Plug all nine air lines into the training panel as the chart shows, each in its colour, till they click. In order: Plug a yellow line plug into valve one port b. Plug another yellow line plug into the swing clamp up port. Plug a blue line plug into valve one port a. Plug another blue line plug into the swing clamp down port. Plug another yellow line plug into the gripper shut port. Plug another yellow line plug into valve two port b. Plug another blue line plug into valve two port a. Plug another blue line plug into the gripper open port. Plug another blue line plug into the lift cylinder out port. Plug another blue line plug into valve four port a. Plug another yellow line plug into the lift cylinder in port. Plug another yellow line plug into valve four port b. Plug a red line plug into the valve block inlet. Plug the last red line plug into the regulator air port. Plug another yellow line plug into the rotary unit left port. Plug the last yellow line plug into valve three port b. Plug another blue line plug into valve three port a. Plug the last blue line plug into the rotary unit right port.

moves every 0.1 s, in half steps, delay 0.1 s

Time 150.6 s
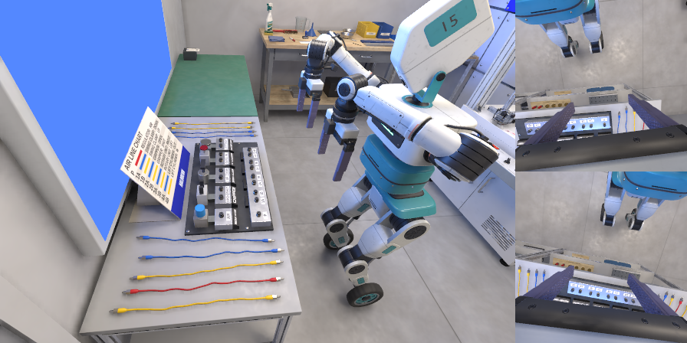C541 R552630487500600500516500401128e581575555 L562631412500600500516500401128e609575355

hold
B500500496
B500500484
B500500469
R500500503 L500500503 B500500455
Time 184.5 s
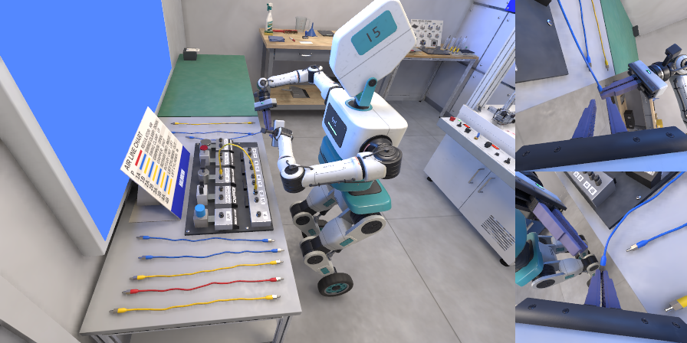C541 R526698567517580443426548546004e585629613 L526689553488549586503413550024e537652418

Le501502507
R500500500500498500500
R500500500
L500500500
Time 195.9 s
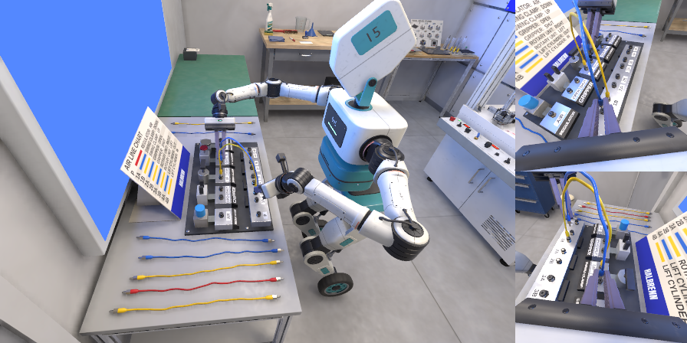C541 R466675469507571430401500489013e523630560 L506675425459571557581500559011e593628340

R497524500 L500524500
R500520500 L500518500
R500520500 L501520502
R500520500 L501520502
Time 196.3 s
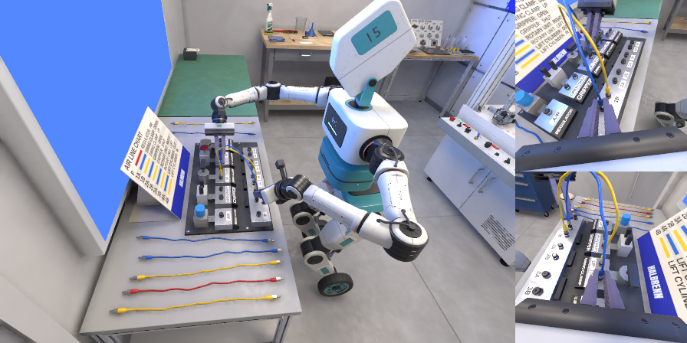C541 R466680469507570429401500489013e523633559 L506680425458570557580500559011e593629340

hold
hold
R500520500e497498497 L501520502
R500528500 L501528502
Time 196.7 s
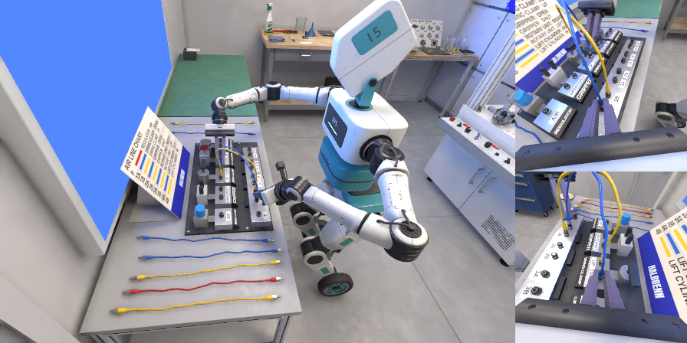C541 R466681469507570429401499489013e523634559 L506681425457570557580501559011e593629340

R500536500 L500534500
R500540500 L500536500
R500534500 L502534499
R500534500506500498500
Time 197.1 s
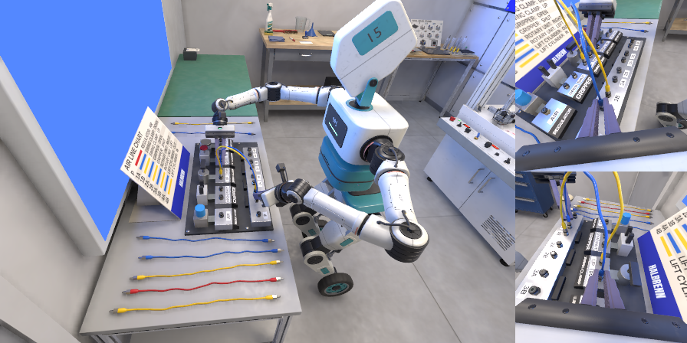C541 R466683469507569428401499489013e523635559 L506682425457569558581501559011e594630340

hold
hold
R500516500 L502516499
R500502500 L502502499
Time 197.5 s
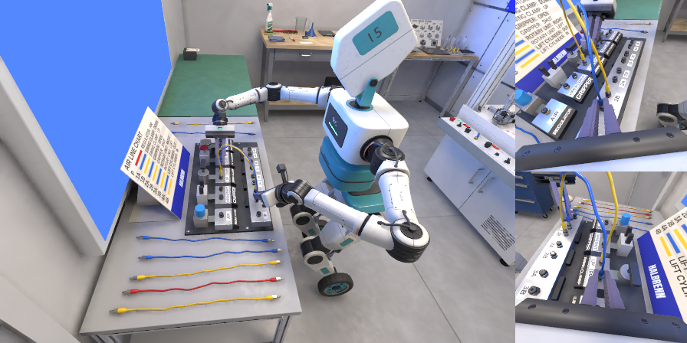C541 R466683469507569428401499490013e523635559 L506683425456568558581501559011e594630340

R501498502 L503498500
hold
hold
R498498501500500500511 L502498499500500500513
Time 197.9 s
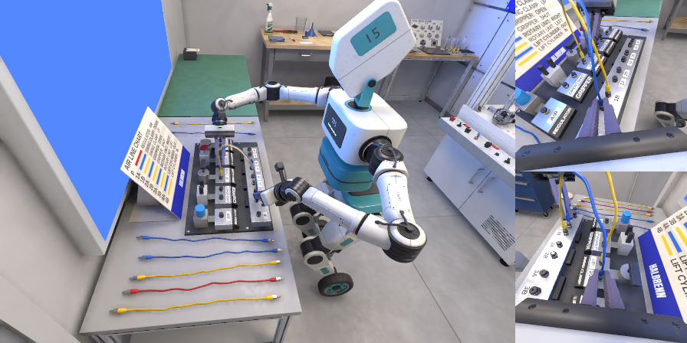C541 R466683469507571429401500490013e523634559 L506682425458570557581500559011e593630340

hold
hold
hold
hold
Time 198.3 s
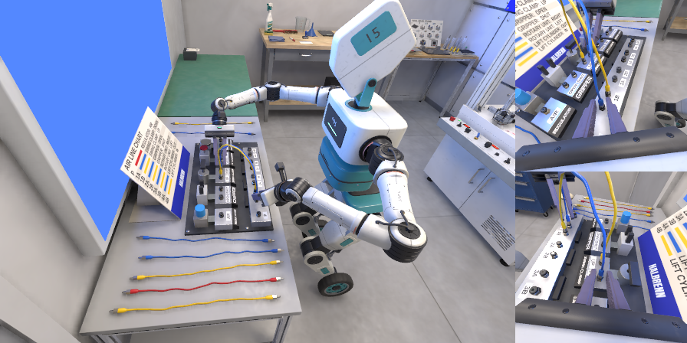C541 R466683469507570429401500490024e523634559 L506682425458570557580500559024e593630340

hold
R500486518500500500492 L511486485
R495462552 L531462459
R500448582502506499500 L547450466504498489500
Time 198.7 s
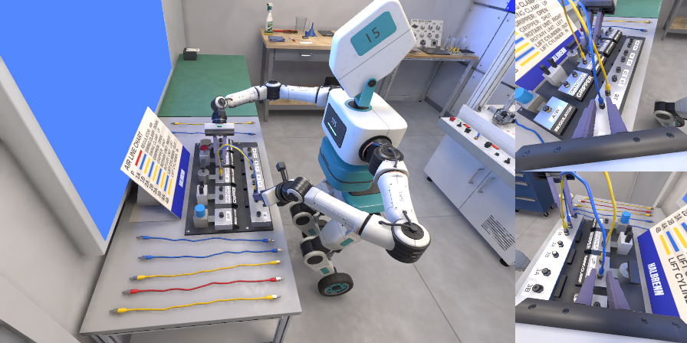C541 R465680472507571429401500490023e523633560 L508680422458570557580500559024e595630340

R511456600502516496500 L556460509512494471500
R520474608499524493500 L553478560517490459500
R530494607499530490500 L545494596516490454500e433490514
R537506603501532489500 L537504614515490457500
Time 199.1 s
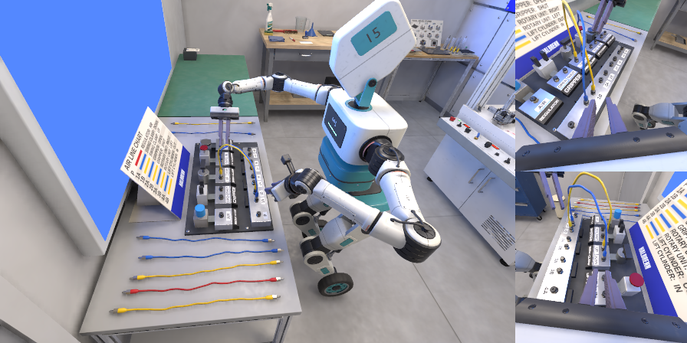C541 R468672494499571429400503504016e531629577 L519673428471573562574477563024e599628339

R542512602505534488500 L532512621514490461500
R543516603508536485500 L525516622512490465500
R543514603510538481500 L519514622510490472500
R543516603511540479500e542494530 L515516623510490475500e403488556
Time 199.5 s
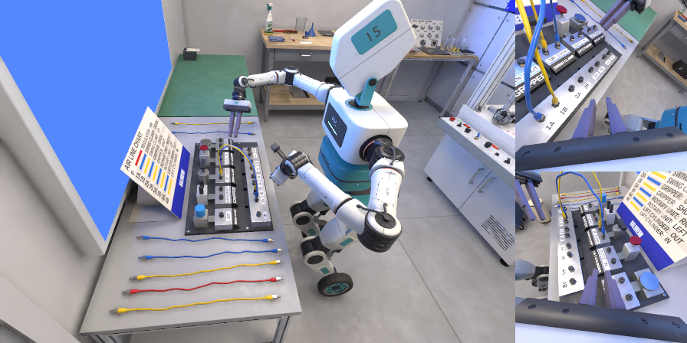C541 R476674514489573433404510528016e548628597 L524675451485573566561454564024e578627345

R542516605514540480500e570492540 L512516623510488478500
R543518606516540478500e571490536 L506514622510488481500
R544516605517540477500 L506514622511488482500
R542516602520540474500 L504518622512486484500
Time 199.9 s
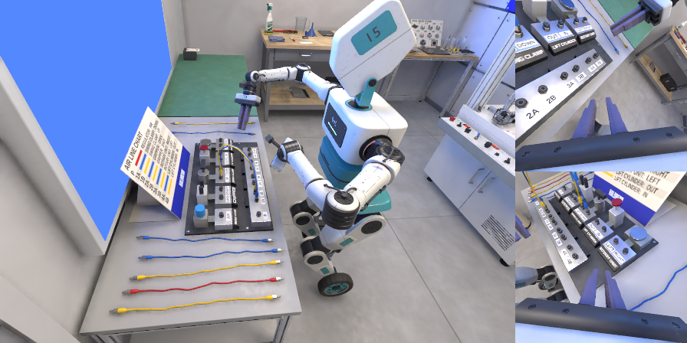C541 R486678540481583447423521560016e565626607 L528678481493570571545439565024e557625360

R539516602523540475500 L499518623514486485500
R536514601524538476500 L498516625514486485500
R535512600523536477500 L496516623512484487500
R534512596523536477500 L495516622515482487500
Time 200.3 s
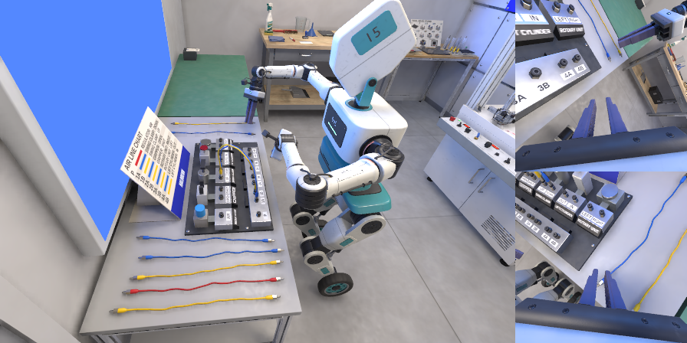C541 R494681559483592465445521581016e575626610 L528682505495565576532430563024e542629380

R532512591526536478500 L494516623516482488500e472554599
R530512588525532480500 L491518623518482487500e484562600
R527514585524530482500 L491518623518482487500e497574599
R524520572524526484500 L491518614518482487500e508576594
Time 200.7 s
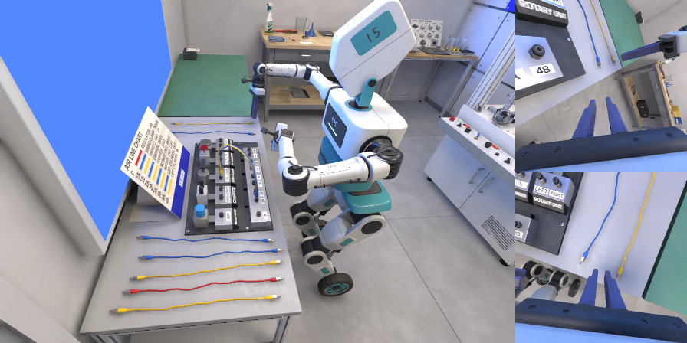C541 R501683580491598485472512595016e578627611 L528686532492558581517420558024e535640402

R516526555521522487500 L491520599516484488500
R510522536513514491500 L490514567512488492500
R505512514 L493508528
R501502502502502499500
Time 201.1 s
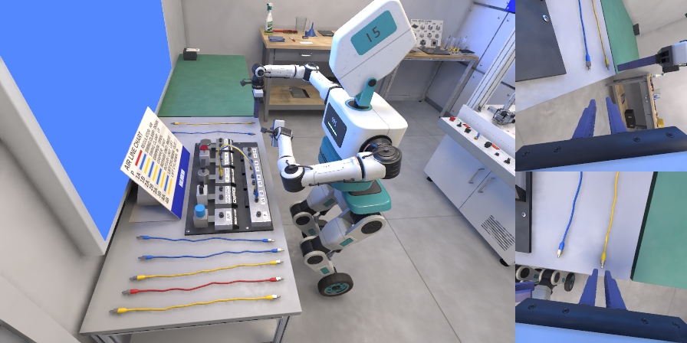C541 R505688593500600499489501599016e578627611 L527690554488549586503413550024e537653420

hold
hold
hold
hold
R500500497
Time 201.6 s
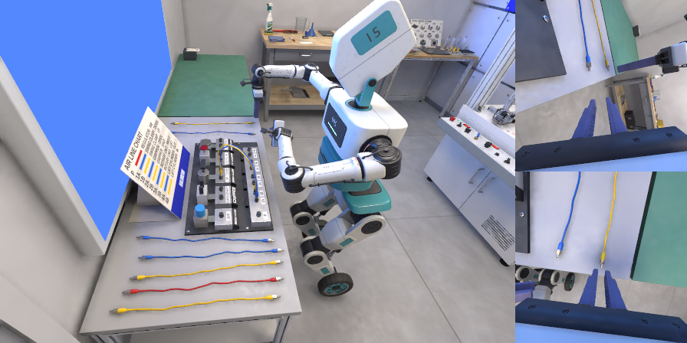C541 R505688593500600500490500599016e577627611 L526690554487549586503413550024e538655421

hold
R499500498
hold
hold
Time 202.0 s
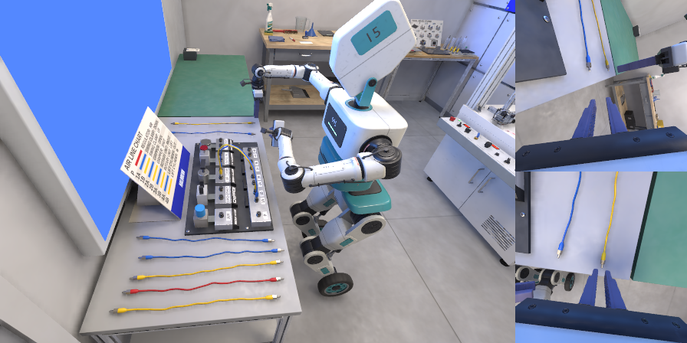C541 R505688592500600500490500599016e577627611 L526690554487549586503413550024e538655421

R500526500
R498552501
R500560503
R500550503501500502484
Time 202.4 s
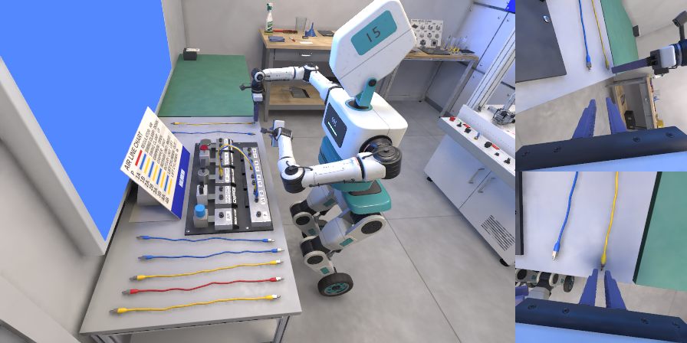C541 R505696592501600500490500599016e577627611 L526690554487549586503413550024e538655421

R500530500
hold
hold
hold
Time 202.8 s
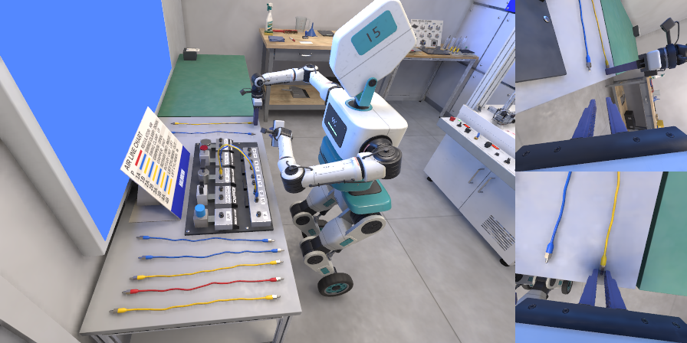C541 R505701592500600500490500599016e577628611 L526690554487549586503413550024e538655421

hold
R503498500499498498500
R520486498490488495500
R536476495484476490500
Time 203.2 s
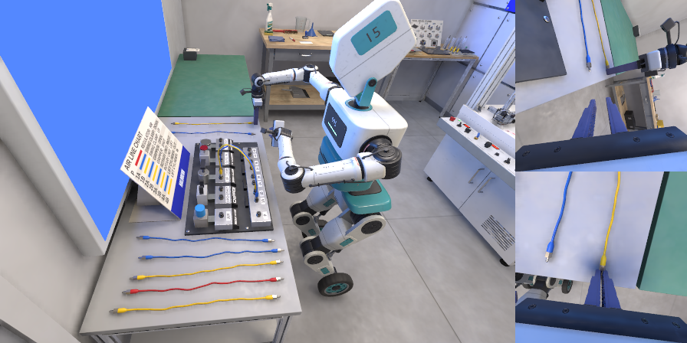C541 R505701592501600499488501599004e577628611 L526690554487549586503413550024e538655421

R529478488475466487500 L500498500
R513486478470460484500
R502488466464458486500
R503484458461460492500 L500500500502498499500
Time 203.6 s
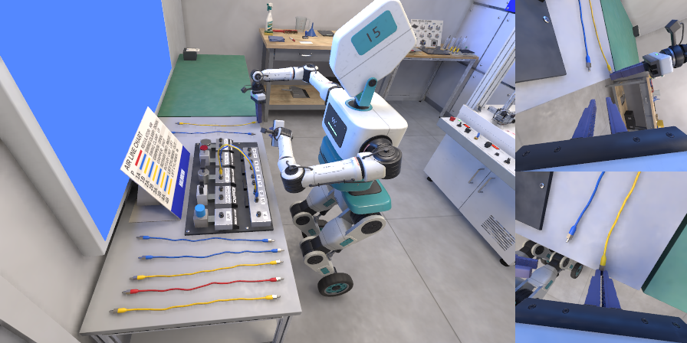C541 R510696589513597481463523590004e577628611 L526690554487549586503413550024e538655421

R517486453460462500500 L500498500
R533492450460464509500 L500498497500500500500
R553502448459468520500
R569514448460470524500
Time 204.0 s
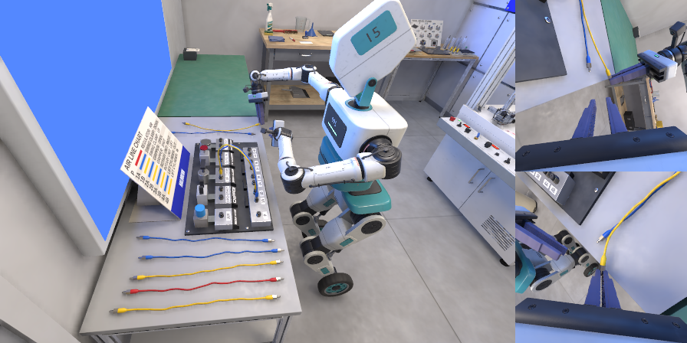C541 R514694580520590461442543569004e575628610 L526690554487549586502413549024e538655420

R570524449466476525500 L501500502
R558528454473482521500e565504507 L500502503e500500500
R534518472484490512500 L500504503e498496504
Le498496501
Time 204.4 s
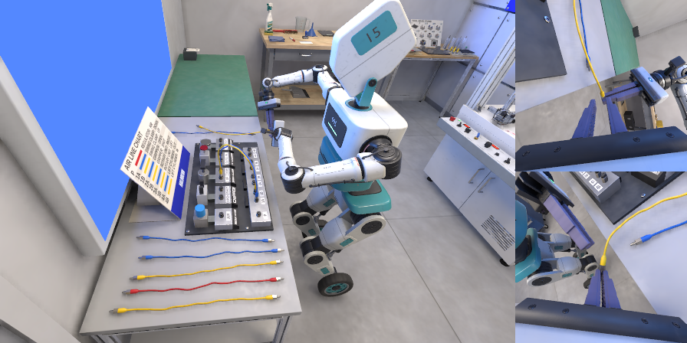C541 R529699568514580441423546544004e592628613 L526690554487549586502413549024e538655420

hold
R500500500
L500502503
L496510520
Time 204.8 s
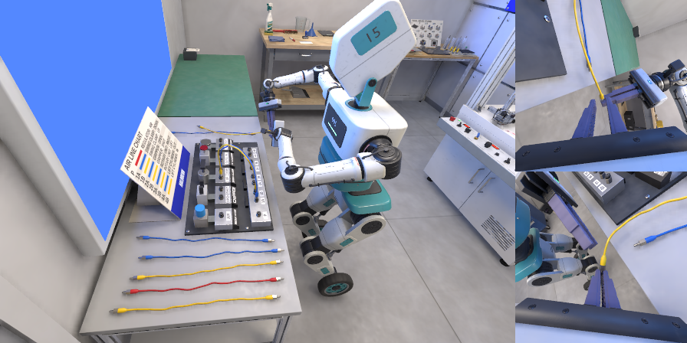C541 R529699568514579440422546543004e593629613 L526690554487549586502413549024e538655421

L493520538
L494524545
L495524539
L497514524
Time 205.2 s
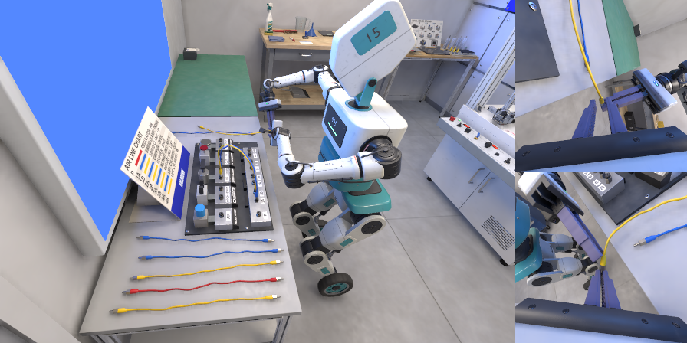C541 R529699568514579440422546543004e593629613 L525694561487549586503413550024e539656428

hold
hold
L499498498500500500476
hold
L500500500
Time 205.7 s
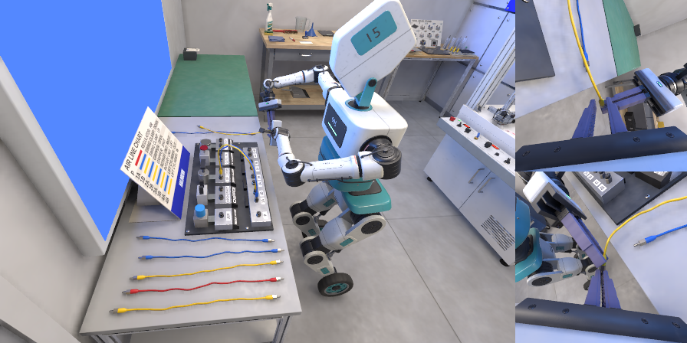C541 R529699568514579440422546543004e593629613 L525695564487549586503413549024e540656431

hold
hold
hold
hold
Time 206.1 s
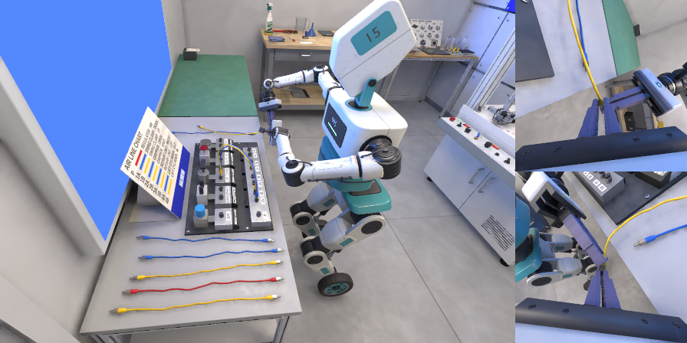C541 R529699568514579440422546543004e593629613 L525695564487548586503413549012e540656431

hold
hold
hold
R500498500498500501514
hold
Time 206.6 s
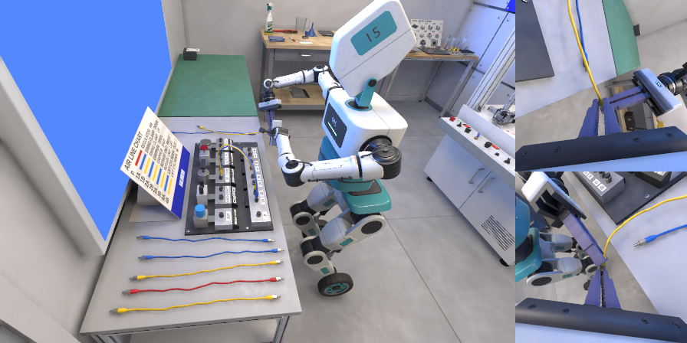C541 R529699568514579441422546543004e593629613 L525695564487548587503413549011e540656431

hold
hold
hold
hold
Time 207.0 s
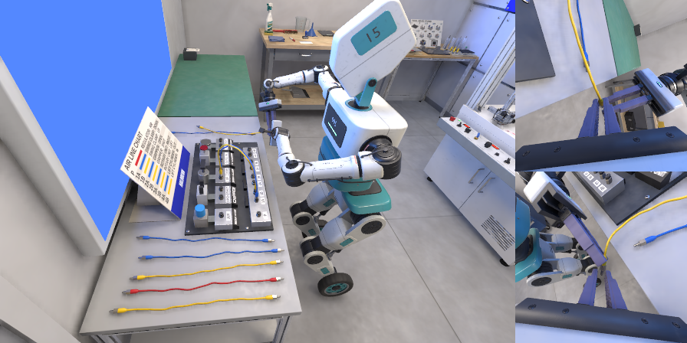C541 R529699568513579440422546543018e593629613 L524696564487549586503413550011e540656431

R487490509505492503505
R460468524514480509500
R434458528522468516500
R422462523528458520500
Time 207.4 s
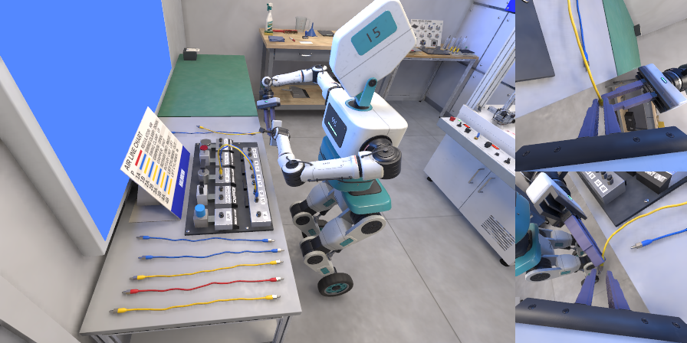C541 R525696570515582445418541539023e590629613 L525695564487549586503413549011e540656431

R414472517532454525500
R410476513534454526500
R410480510532452525500
R410484510532452525500e428482470
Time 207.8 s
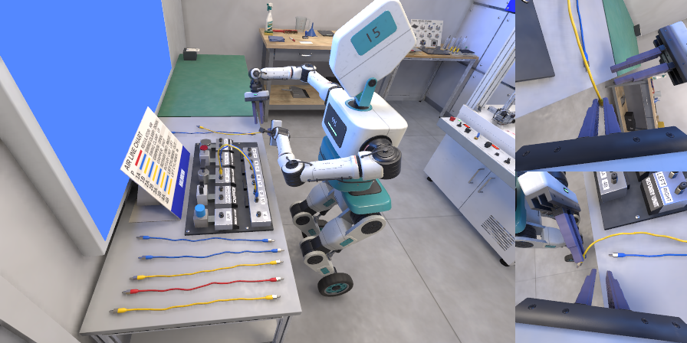C541 R510689574514593466404522520023e572627609 L525695564487549586503413549011e540656431

R409486508534454526500e440478471
R406486508532454528500e445484471
R403488505532454528500e449488470
R400490505532454528500
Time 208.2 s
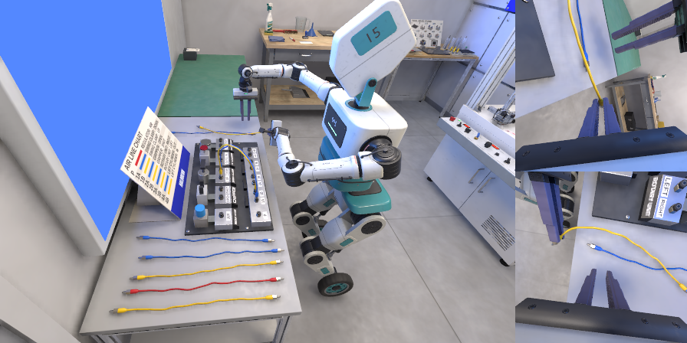C541 R487685576501600496402500483023e558623603 L525695564487549586503413549011e540656431

R394488503534454529500
R389488501534456529500
R384490498535456528500
R376490495535456528500
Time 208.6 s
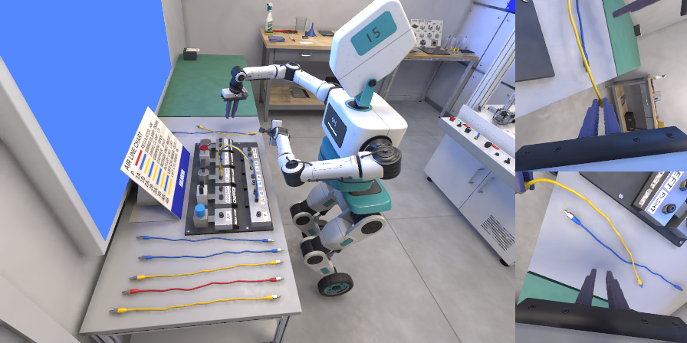C541 R464682577478596517414490449023e547622596 L525695564487549586503413549011e540656431

R374490491536458529500
R380492488538458528500
R396502488537460526500
R418516489531464523500
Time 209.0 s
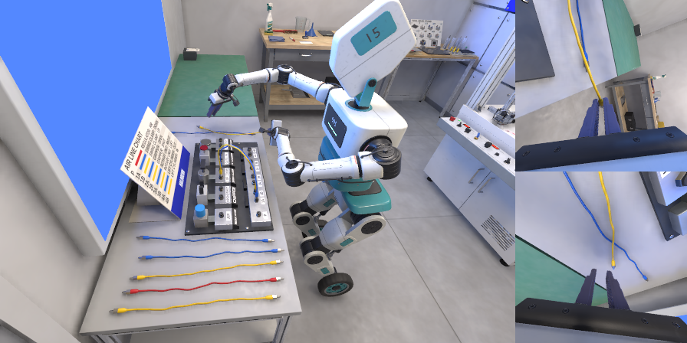C541 R438680575453583531437493422023e537622586 L525695564487549586503413549011e540656431

R448520492520474517500
R476512497508488509500
hold
R501502502501500502500
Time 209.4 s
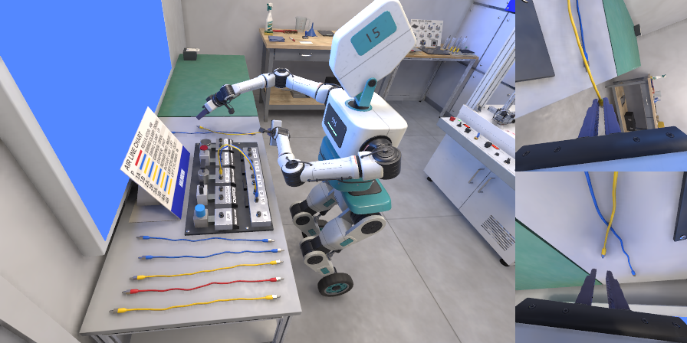C541 R425683573438571533454500411023e535625583 L525695564487549586503413549011e540656431

hold
R500502500
R500520500
R498552501500498500500
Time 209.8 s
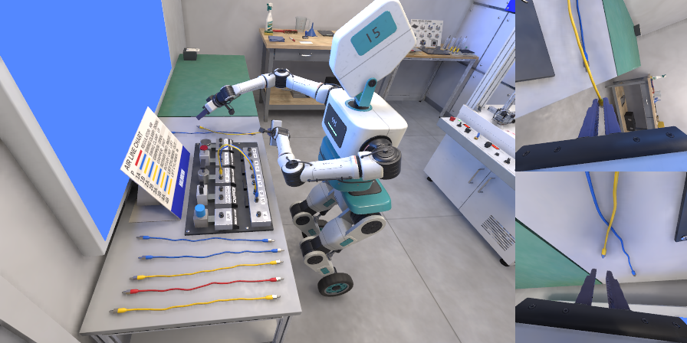C541 R425683573437571533454500411023e535626583 L525695564487549586503413549011e540656431

R498572501
R500572500498498501500e495522494
R502552499
R500524500
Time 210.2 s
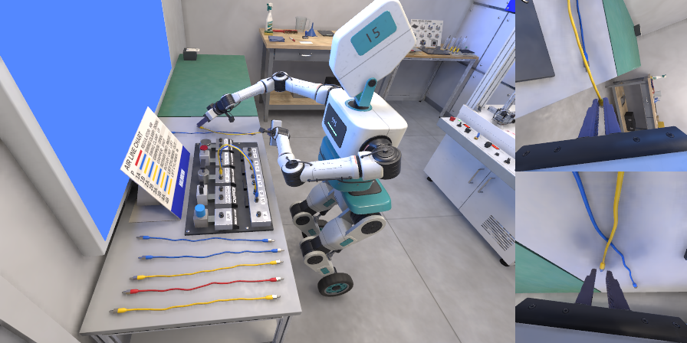C541 R425696573437571532454500411023e534630582 L524695564487549586503413549011e540656431

hold
hold
R500502500502500499493
hold
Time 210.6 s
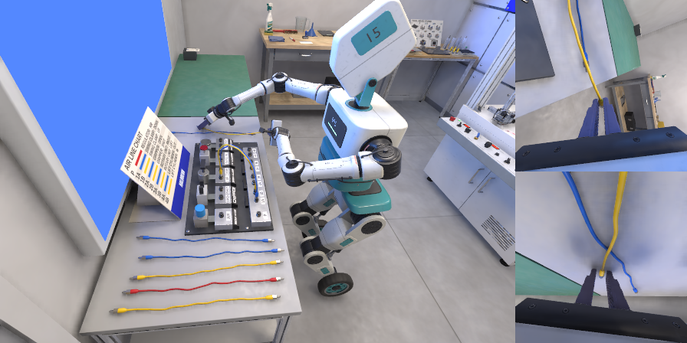C541 R425699573437570532455500411023e534631582 L525695564487549586503413549011e540656431

hold
hold
R501502502499500498493
hold
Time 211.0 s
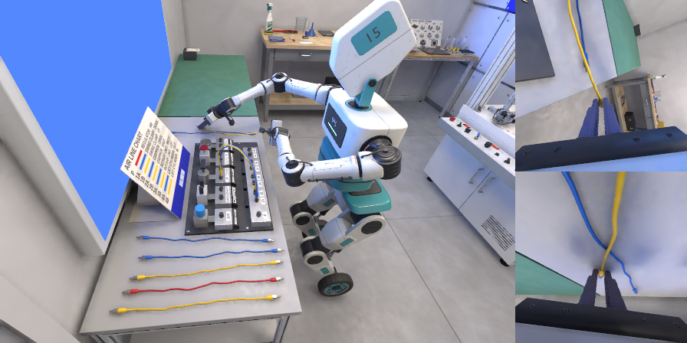C541 R425699573437570532455500411016e534631581 L525695564487549586503413549011e540656431

R500502503500500500495
hold
R500502500500500500495
R500502500
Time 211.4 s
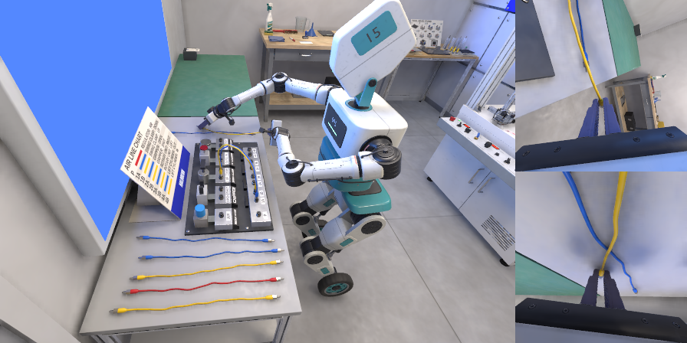C541 R425699573437570532455500411013e534631581 L525695564487549586503413549011e540656431

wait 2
R515464490492504497500 L495460491497504508500e485462492
R533428477482510495500 L489420478493508519500e473430481
R554420452469520492500 L477404453487514533500e468404464
R568438432460526488500 L460410431482518546500e472388447
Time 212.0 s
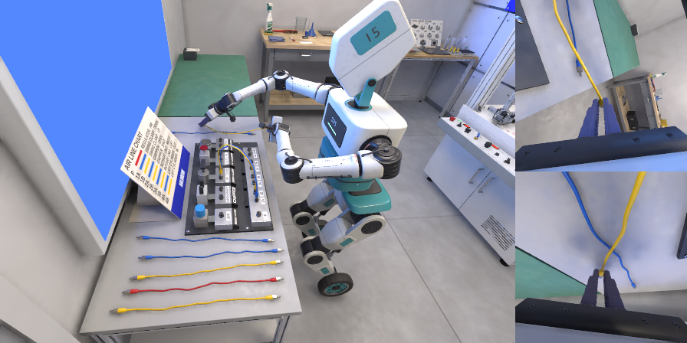C541 R429692571439574530452495413013e536628584 L523687561486550585510415551011e537649429

R572454421456528486500 L446420414478520551500
R572464418453528486500 L441426408477518550500
R567470419453528486500 L436432407479516545500
R563474418454528484500 L432438405479516543500
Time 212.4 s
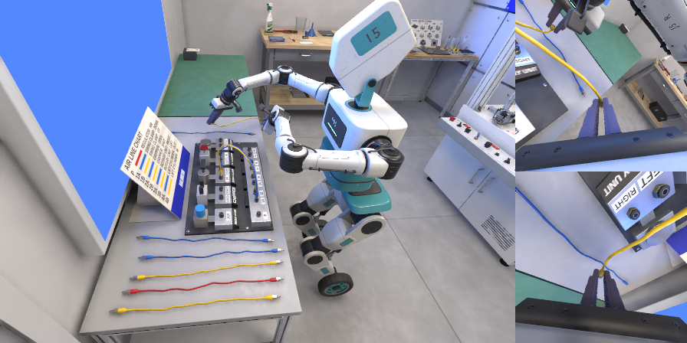C541 R444681555451586515434475429013e539623588 L513669544477556580545434559011e533626415

R559476416457526485500 L428444403478514538500
R556478416458524486500 L427446405479512534500
R554480416458524486500 L425450403481512533500e520466437
R551482415458524486500 L424454402482512531500e521476439
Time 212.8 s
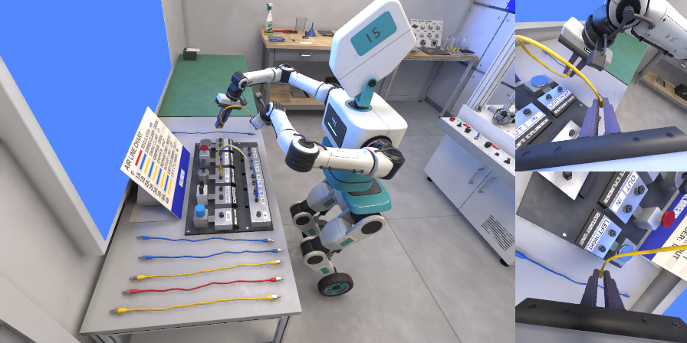C541 R457676537461592495419464454013e540622589 L498656523468560573568460562011e536613400

R549484414460524485500 L424456402484510527500
R549486414460522485500 L426460400483510523500
R547484414461522486500e504506505 L424464399483512520500
R547484414461522486500e503504503 L426468398485512519500
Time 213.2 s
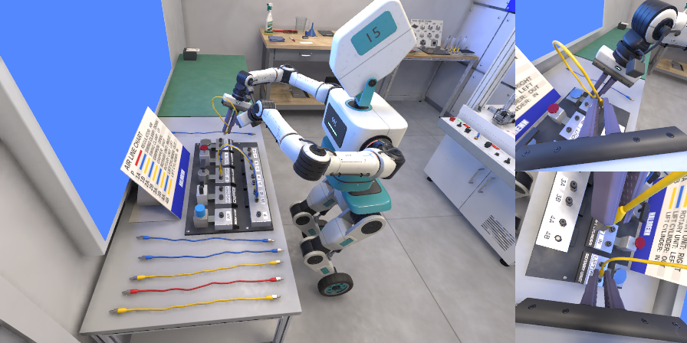C541 R468673519469591473409463481013e541623590 L481646501462562569579483559011e540610388

R545482409463522485500e501504502 L427474393486512518500
R546482407463522485500 L430482391486514515500
R549480401464524484500 L433490388486516512500
R550480397464524484500 L441498384488518508500
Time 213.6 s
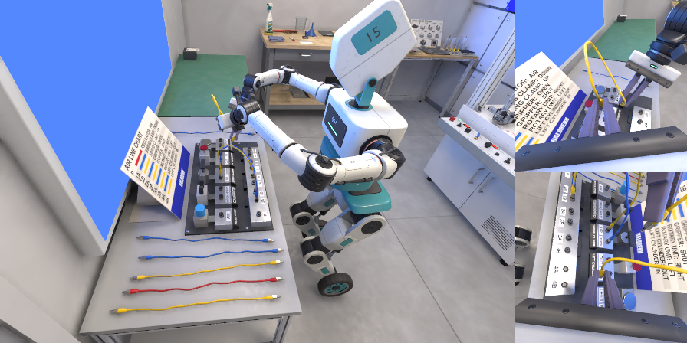C541 R477669501472585456405470504013e541624590 L467640481460564566585498553011e543613380

R554478391467522484500 L459516381489522502500
R558478390470522484500 L479536382490526498500
R560478399475520484500e472490466 L511560397492532494500
R559486413482518486500 L541582419495534491500
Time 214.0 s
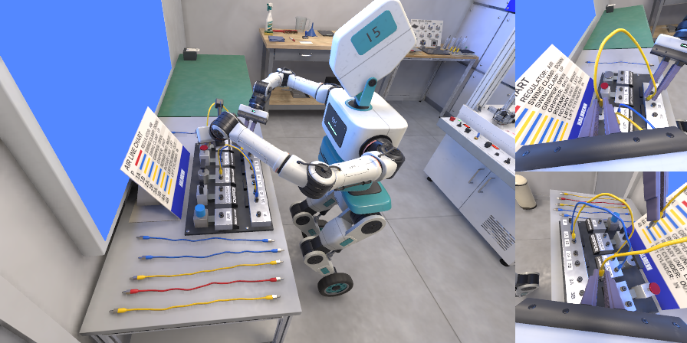C541 R490664476472575439405488529013e537626585 L457643452470568567593504537011e543618379

R551504437488514489500 L559596446498532494500
R541524459493510492500 L563602469499528496500
R523548480496504495500 L542594487500518497500
R507562496 L516576497
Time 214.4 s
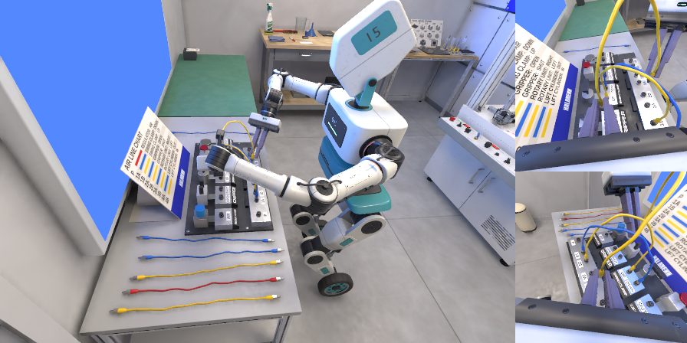C541 R502665461471571436408499540013e532625578 L468663439489570570599501514011e546628372

R501542502 L501544502499502498500
R501514502 L498514501
L500500500
hold
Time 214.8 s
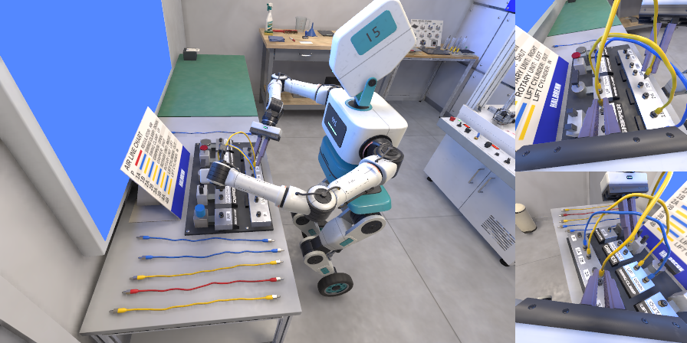C541 R503673460472570435408500540013e532630579 L470673439493571571599500510011e547634372

hold
hold
R496520501 L497518500
R493538501 L496536501
R494536500 L497536503
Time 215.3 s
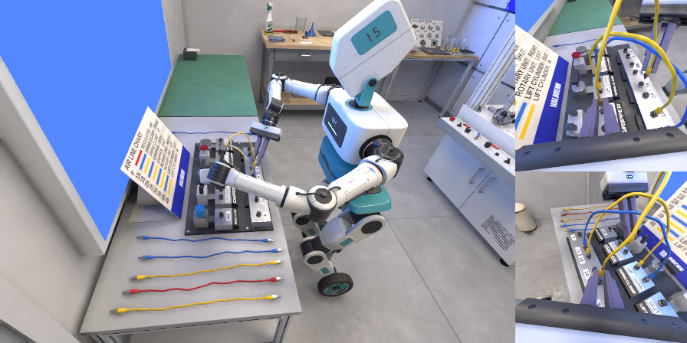C541 R503675460472571435408500540013e532631579 L469675438492571570599500511011e547634372

R498524501 L500524500
R501520502 L500518500
R501522502 L502520499
R500518500 L502520499
